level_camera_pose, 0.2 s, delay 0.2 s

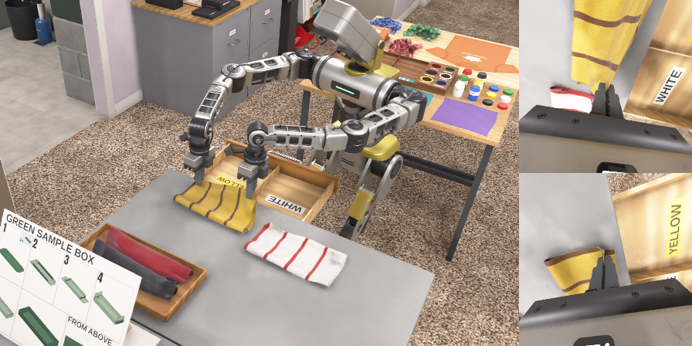R -149 1104 1436, -1 100 -3, 55 3 84, 2. L 22 1047 1304, -6 99 -11, 51 12 85, 4. Base. Camera 1952, 3 59 80, 100 -5 0
R463776609499600497555503584002 L506762576494599489551512585004 B500500500

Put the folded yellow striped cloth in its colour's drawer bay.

R463776609499600497555503584017 L506762576494599489551512585006
